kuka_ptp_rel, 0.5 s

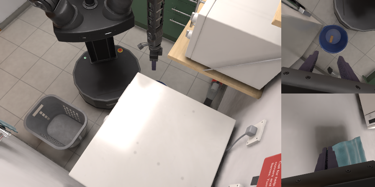R joints -52 -63 -102 105 28 23 -122, 435 -616 920, 96 0 -27, 0 100 0, 3. L joints -10 36 -35 139 10 -1 41, 345 292 728, 9 4 -100, -93 36 -7, 56. Torso joints 548. Camera 1028 4 1810, -42 13 -90, 27 96 1

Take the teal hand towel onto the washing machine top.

R: PTP_REL {A1 20.25, A2 6.14, A3 12.61, A4 17.42, A5 5.64, A6 -1.21, A7 0.86}
R: GRIP(0.0)
L: PTP_REL {A1 -25.21, A2 -2.67, A3 -16.66, A4 -1.62, A5 6.39, A6 15.29, A7 3.30}
